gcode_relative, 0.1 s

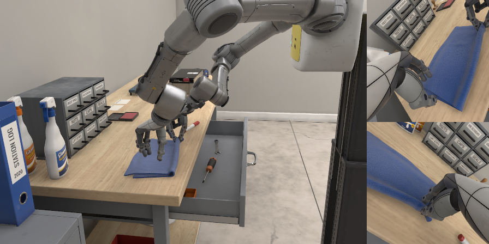R 557 6 185, 0 0 -100, 100 6 0, 0, tips 17 42 135, 28 58 136, 6 59 136, -11 46 60. L 583 276 230, 0 0 -100, -86 51 0, 44, tips 14 -20 134, 25 -80 135, 6 -80 135, -11 -44 71. Camera 281 1288 688, 18 -93 -32, -98 -18 -3

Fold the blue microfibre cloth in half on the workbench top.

T1 G91 G1 X0.0 Y0.2 Z0.0 A0.0 B0.0 C0.0 S0.0
T2 G91 G1 X7.1 Y-1.2 Z-1.0 A0.2 B-0.3 C-4.1 S43.5
